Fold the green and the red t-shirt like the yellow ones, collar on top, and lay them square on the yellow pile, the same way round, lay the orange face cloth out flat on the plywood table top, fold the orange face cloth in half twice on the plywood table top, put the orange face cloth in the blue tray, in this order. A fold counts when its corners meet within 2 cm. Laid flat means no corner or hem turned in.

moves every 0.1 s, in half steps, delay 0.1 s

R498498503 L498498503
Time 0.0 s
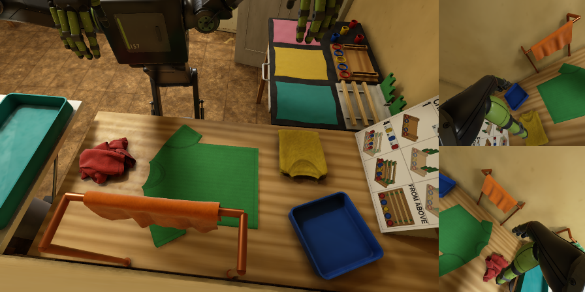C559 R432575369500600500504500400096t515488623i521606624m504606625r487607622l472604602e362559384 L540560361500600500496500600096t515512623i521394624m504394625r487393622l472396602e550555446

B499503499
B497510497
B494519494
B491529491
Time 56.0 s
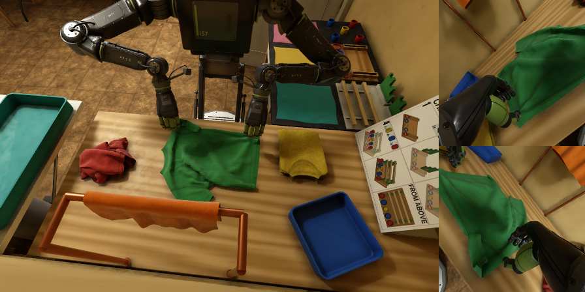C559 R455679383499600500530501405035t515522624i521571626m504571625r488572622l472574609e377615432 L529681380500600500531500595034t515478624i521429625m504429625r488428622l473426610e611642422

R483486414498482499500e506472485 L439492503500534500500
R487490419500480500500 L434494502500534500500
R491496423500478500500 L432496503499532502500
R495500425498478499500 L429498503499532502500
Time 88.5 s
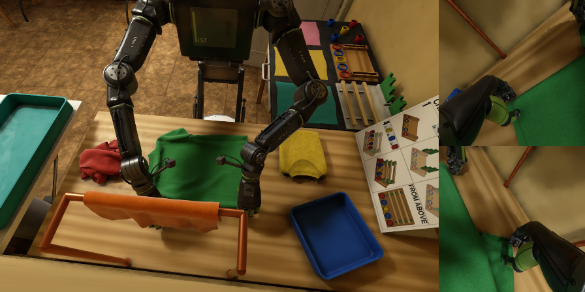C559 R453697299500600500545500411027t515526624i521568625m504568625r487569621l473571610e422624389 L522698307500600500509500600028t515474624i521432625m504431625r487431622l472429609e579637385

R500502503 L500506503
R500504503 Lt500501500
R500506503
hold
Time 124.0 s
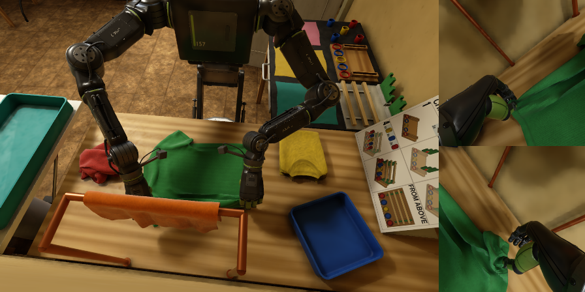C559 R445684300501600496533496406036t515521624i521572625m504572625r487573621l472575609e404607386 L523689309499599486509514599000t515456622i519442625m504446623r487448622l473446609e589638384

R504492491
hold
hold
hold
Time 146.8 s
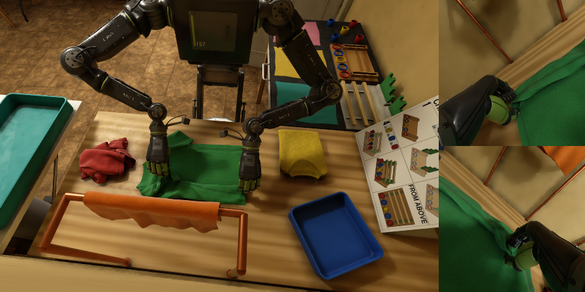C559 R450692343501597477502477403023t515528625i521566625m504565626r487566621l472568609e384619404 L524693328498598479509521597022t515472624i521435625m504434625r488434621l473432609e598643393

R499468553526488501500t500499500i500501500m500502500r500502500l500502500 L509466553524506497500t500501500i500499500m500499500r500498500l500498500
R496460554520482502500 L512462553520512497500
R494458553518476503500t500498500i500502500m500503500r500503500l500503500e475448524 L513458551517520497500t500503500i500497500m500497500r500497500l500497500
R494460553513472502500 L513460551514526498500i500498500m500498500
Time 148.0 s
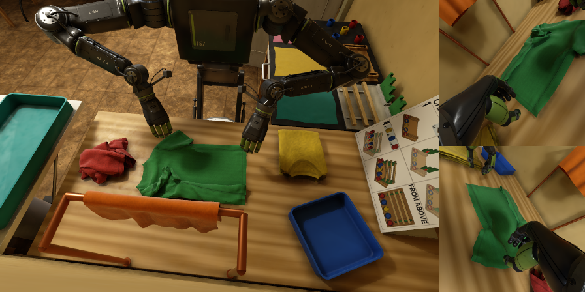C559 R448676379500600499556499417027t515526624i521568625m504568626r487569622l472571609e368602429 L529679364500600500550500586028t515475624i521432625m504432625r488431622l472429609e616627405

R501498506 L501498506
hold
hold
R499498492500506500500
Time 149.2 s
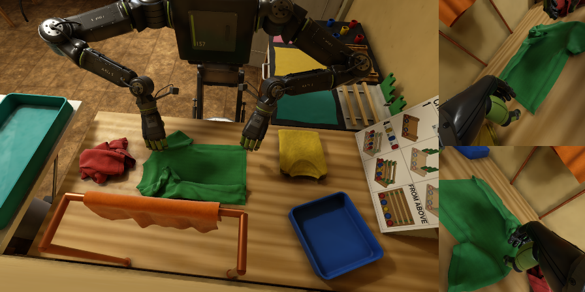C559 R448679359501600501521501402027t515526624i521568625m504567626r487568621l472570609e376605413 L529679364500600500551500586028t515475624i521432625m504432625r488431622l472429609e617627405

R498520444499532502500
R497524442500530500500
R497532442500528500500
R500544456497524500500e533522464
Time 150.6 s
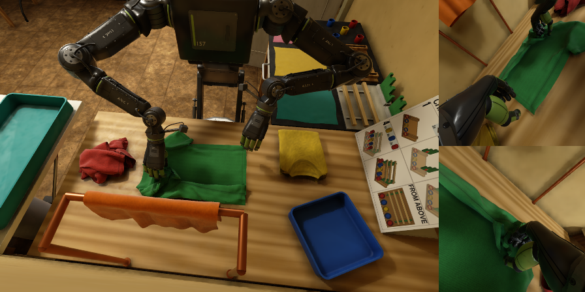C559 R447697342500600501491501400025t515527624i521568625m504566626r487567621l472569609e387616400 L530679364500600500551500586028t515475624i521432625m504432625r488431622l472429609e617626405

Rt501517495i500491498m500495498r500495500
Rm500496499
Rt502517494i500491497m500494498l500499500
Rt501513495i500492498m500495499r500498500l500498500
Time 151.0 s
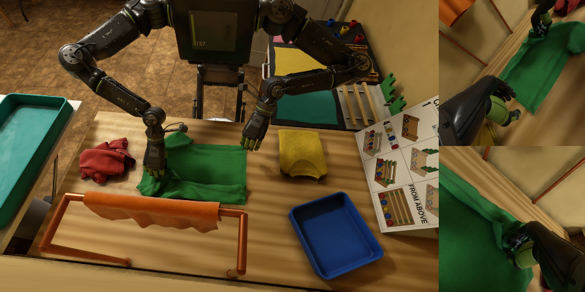C559 R447697342500600501491501400003t516543620i521559623m504562624r487562622l473564609e387616400 L530679364500600500551500586028t515475624i521432625m504432625r488431622l472429609e617626405

Rt501513494i499492497m500495498l500497500
Rt501513494i499490497m500495499r500497500l500497500
Rt502513494i499489496m500495499r500497500l500497500
Rt502513494r500497500
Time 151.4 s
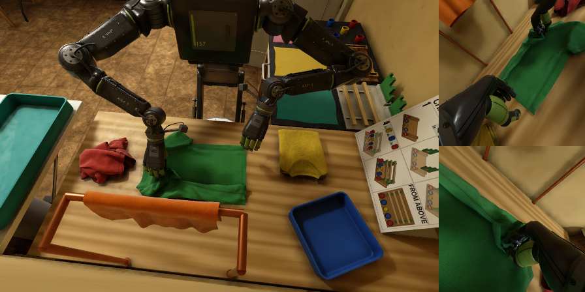C559 R447697342500600501491501400000t516547619i521559624m504558623r487559622l473561609e387616400 L530679364500600500551500586028t515475624i521432625m504432625r488431622l472429609e617626405

Rt502514494i500488496m501495499l500498500
Ri500487496m501495498r500498500l500498500
Rt502514494m501494498r500498500l500498500
Rt502515492i499486495m500493497r500498500l500498500
Rt502516492i498486495r500498500l500498500
Rm500493497r500498500l500498500
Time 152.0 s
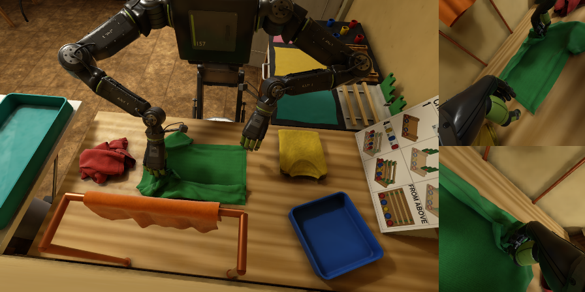C559 R447697342500600501491501400000t516548620i522558625m504556624r487555622l472556609e387616400 L530679364500600500551500586028t515475624i521432625m504432625r488431622l472429609e617626405

hold
Ri499485494m501493497l500499500
Rt503517491r500499500l500499500
R500496503497500500500
R500490503492502501500
R498486506484502501500
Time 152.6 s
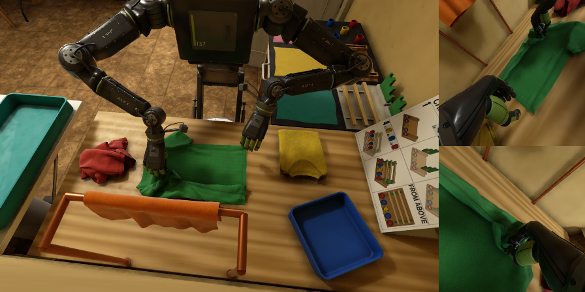C559 R447696342500600499491499400000t516548620i522558625m504556624r487553622l472555609e387616400 L530679364500600500551500586028t515475624i521432625m504432625r488431622l472429609e617626405

R497486510478500504500
R498490516473500503500
R498496520474500501500
R497500525477500501500e491520516
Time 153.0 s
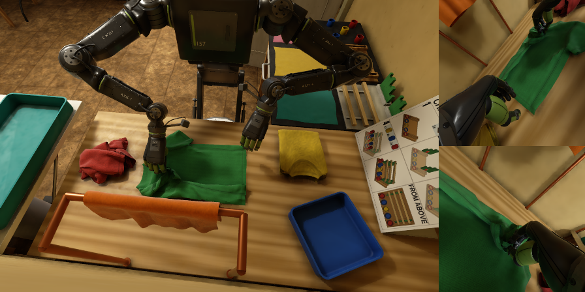C559 R447694344498598482490482402000t516548620i522558625m504556624r487553622l472555609e384620404 L530679365500600500551500586028t515475624i521432625m504432625r488431622l472429609e617626405

R500502527482500502500e495516511
R500500524487500501500
R498500520492500501500
R498498513
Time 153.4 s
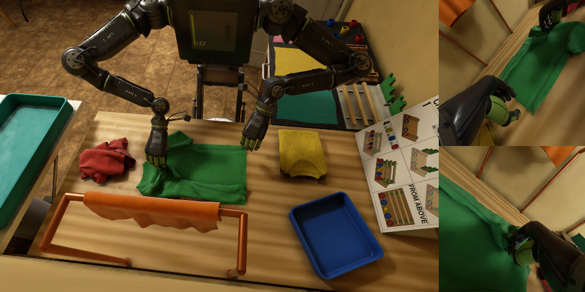C559 R447694348497595470491470405000t516548620i522558625m505556624r487553622l472555609e383623407 L530679364500600500551500586028t515475624i521432625m504432625r488431622l472429609e617626405

hold
Rm500492497
hold
hold
R500498503498500499500r500499500l500499500
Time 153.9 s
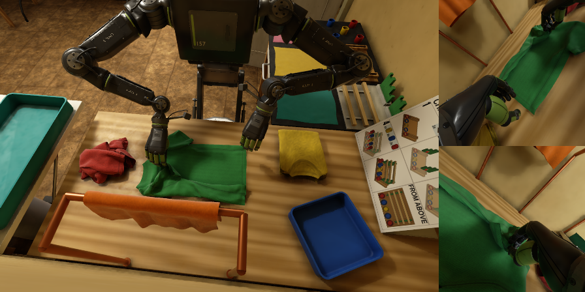C559 R446694349497595469491469405000t516548620i522558625m504555625r487553622l472555609e383624407 L530679364500600500551500586028t515475624i521432625m504432625r488431622l472429609e617626405

Ri498485494
Rt502513494i499488495m500496497r500501500l500501500
Rt500498500i499497498m500502499r500507500l500507500
Rt499484504i500505500m500509500r501507499l500512500
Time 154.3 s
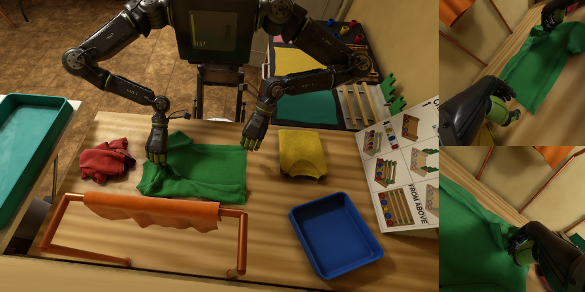C559 R446694349497595469491469406000t516548620i522558625m504556624r487554622l472556609e383624407 L530679365500600500551500586028t515475624i521432625m504432625r488431622l472429609e617626405

Rt499480504i499507500m500510501r500511500
Rt499479504i500508501m500509501r500509500l500508500
Rt500491502i500505501m500504501
R500498500i500501501
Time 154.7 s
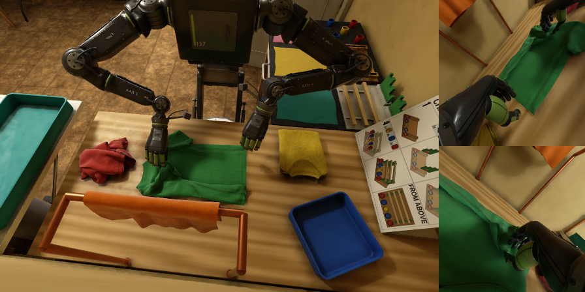C559 R446694349497595469491469405024t515527624i521566625m504566625r488565621l472567609e383624407 L530679364500600500551500586028t515475624i521432625m504432625r488431622l472429609e617626405

Rt500502500m500499500
Ri500499500m500499500
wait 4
R499498504 Lt500501500i500499500m500499500r500499500l500499500
R500498507506500499500 L498500496498494499500
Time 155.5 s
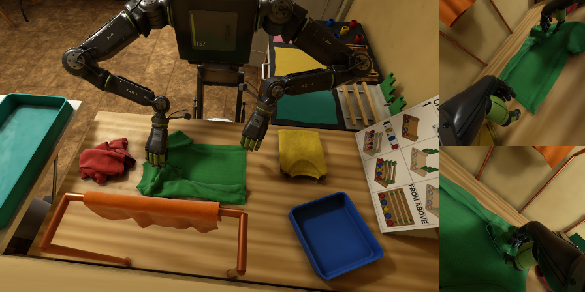C559 R446694349497595469491469406022t515528624i521565625m504565625r488566621l472568609e383624407 L530679364500600500551500586028t515475624i521432625m504432625r488431622l472429609e617626405

R501496513512500501500 L494500488498488499500t500502500i500498500m500498500r500498500l500498500
R502492521517500500500 L492502480500480500500
R502488531521500498500t500499500i500501500m500501500l500501500 L490504476500472500500
R505484541521500498500 L489506477500470500500
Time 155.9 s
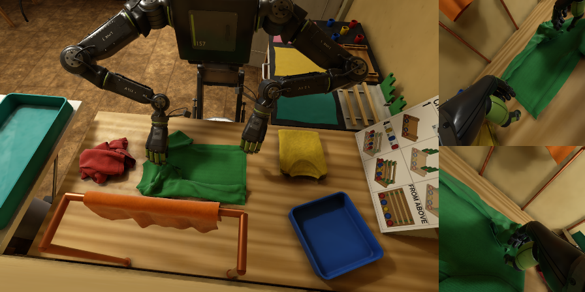C559 R447693354498598481491480402022t515528624i521565625m504565625r488566621l472568609e382621407 L528680360500600500538500593031t515476624i521430625m504430625r488429622l472427609e612630401

R509480546521500498500t500498500i500502500m500502500r500502500l500502500e498476496 L490506480501472498500
R515476548518500498500t500498500i500502500 L492506484498476499500
R519474548516500499500t500497500i500503500m500503500r500503500l500503500 L493508485498478499500
R525472547513500499500 L494508491500480500500
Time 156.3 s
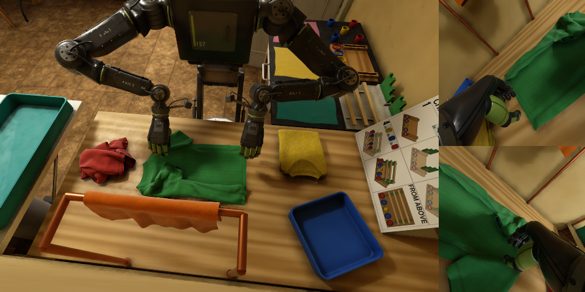C559 R450689365500600494490494401027t515526624i521568625m504568625r488568621l472570609e381617407 L526682356500600500519500598032t515477624i521430625m504430625r488429622l472427609e606635397

R526472543510500500500t500497500i500503500m500503500r500503500l500503500 L495506494500484500500
R522478535507500500500 L498506496500490500500
R516484526504500501500i500501500 L498504499500494500500
R510492514
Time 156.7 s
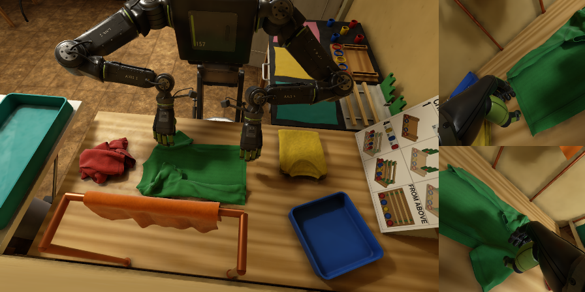C559 R455684372499600500490500400032t515523624i521570626m504570625r487571621l472573609e383616404 L525684355500600500510500599032t515477624i521430625m504430625r488429622l472427609e604638395

R503496507
hold
hold
B499500500
B490500500
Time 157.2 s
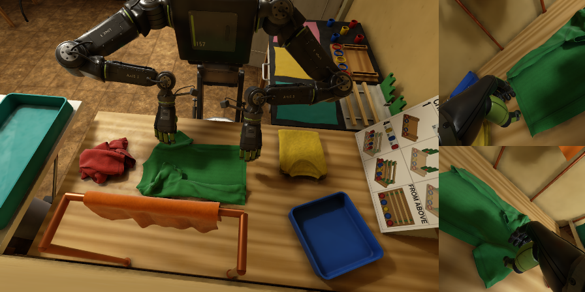C559 R455684373499600500490500400032t515523624i521570626m504570625r487571621l472573609e384616404 L525684355500600500510500599032t515477624i521430625m504430625r488429622l472427609e603638395

L500498503 B476500500
B465500500
B464500500
B474500500
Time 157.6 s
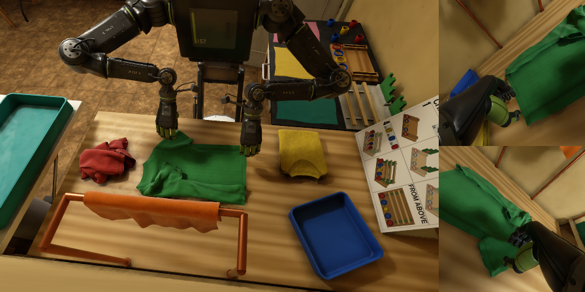C559 R456684384500600500490500400032t515523624i521570626m504570625r487571621l472573609e385617417 L526684366500600500510500599032t515477624i521430625m504430625r488429622l472427609e605638408

B489500500
hold
hold
hold
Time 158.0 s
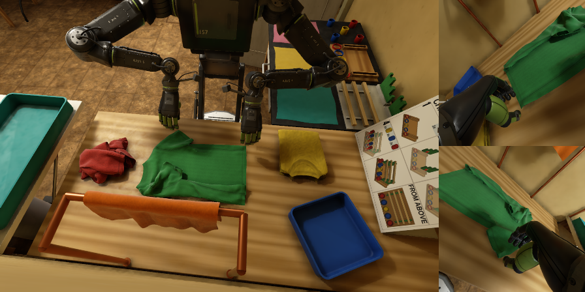C559 R456684388499600500490500400032t515523624i521570626m504570625r487571621l472573609e385616420 L527684370500600500510500599032t515477624i521430625m504430625r488429622l472427609e605638410

hold
hold
hold
hold
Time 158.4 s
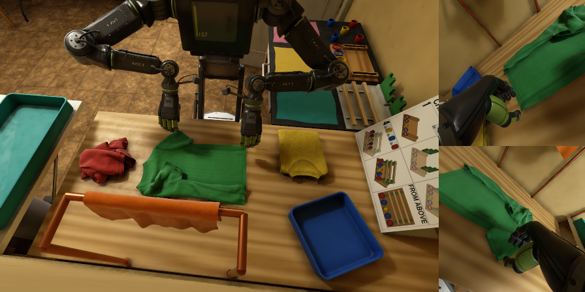C559 R457684389500600500490500400032t515523624i521570626m504570625r487571621l472573609e385616420 L527684371500600500510500599032t515477624i521430625m504430625r488429622l472427609e605638411

hold
hold
R500506503 L500506503
R500514503500502500500 L500516503
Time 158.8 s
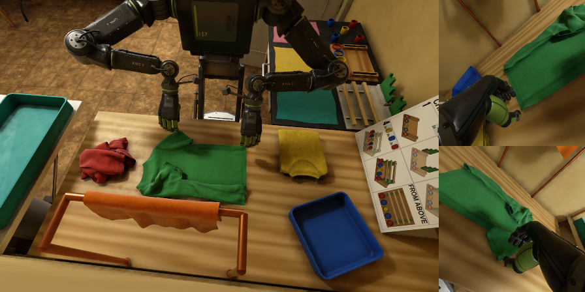C559 R457684388499600500490500400032t515523624i521570626m504570625r487571621l472573609e385617420 L527684370500600500510500599032t515477624i521430625m504430625r488429622l472427609e605638411

R502524501500504500500 L498526499
R501532498500506500500 L497532498
R500538500500506500500 L497536498
R500536500498506499500 L496536499499498502500
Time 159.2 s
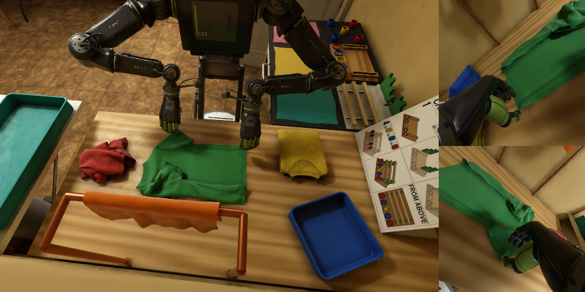C559 R457690388499600500487500401032t515523624i521570626m504570625r487571621l472573609e387622419 L526691370500600501510499599032t515477624i521430625m504430625r488429622l472427609e604641412

R499528502 L497528500
R499518502500504500500 L499520502
R502508501 L499510502
R502502501e503498495
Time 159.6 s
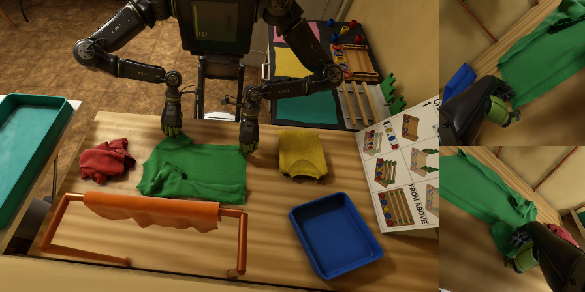C559 R457696388500600500483500401032t515523624i521570626m504570625r487571621l472573609e388625419 L526697369500600500509500600032t515477624i521430625m504430625r488429622l472427609e603643413

Re500494497
hold
hold
R499500502 L502502501
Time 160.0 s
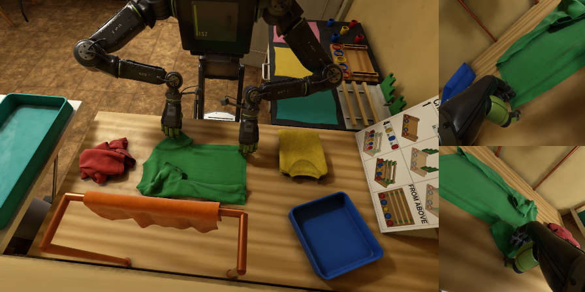C559 R457696388500600500484500401032t515523624i521570626m504570625r487571621l472573609e388624419 L526697369500600500509500600032t515477624i521430625m504430625r488429622l472427609e603643413

R499504502 L502504501
R500504503 L500504503
R500504503 L499504502
R502504501 L499504502
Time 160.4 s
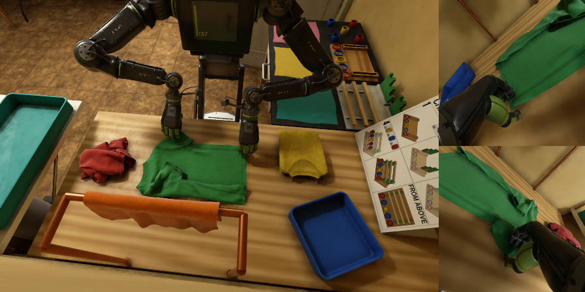C559 R457697388500600500483500401032t515523624i521570626m504570625r487571621l472573609e388625419 L526698369500600500509500600032t515477624i521430625m504430625r488429622l472427609e603644413

R500506500 L499504502
R499504502 L502506501
R499506502t501501500i500499500r500495500l500495500 L500506503t500498500r500505500l500504500
Rt501506499i500497500m500499500r500494500l500494500 Lt501494499i500502500m500501500r500506500l500506500
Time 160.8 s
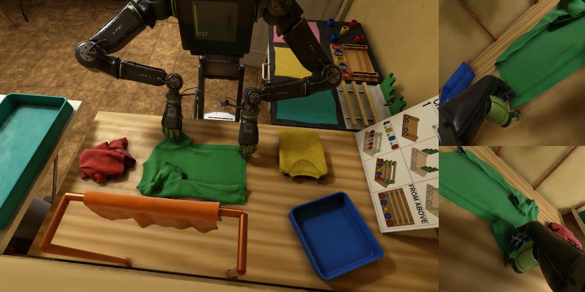C559 R457698388500600500484500401032t515523624i521570625m504570625r487571621l472573609e388626419 L526698369499600499509501600031t515477624i521430625m504430625r488429622l472427609e603644413

R499504504t501511498i500495499m500498500 Lt500499500i500499500m500499500r500503500l500503500
R499504504t501513497i500494499m500497500r500497500 Lt500495499i500502500m500501500r500503500l500503500
Rt501512497i500493498m500496499r500498500l501498500 L500506503t500499500i500503500m500503500r500499500l500499500
R499504504t501512496i500492498m500496499r500498500l501498500 Lt500494499m500501500r500501500l500501500
